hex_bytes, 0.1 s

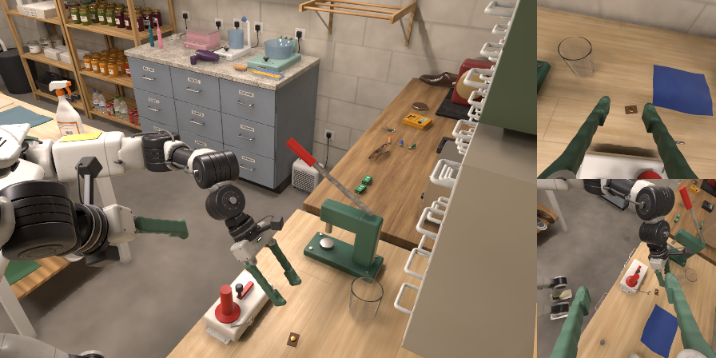R -212 476 501, 20 74 65, 94 -33 9, 124. L 44 736 614, 56 74 -36, -54 0 -84, 56. Camera 873, 0 57 82, 100 0 0

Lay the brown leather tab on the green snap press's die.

8008008008008008000007F280582C8008008008D3
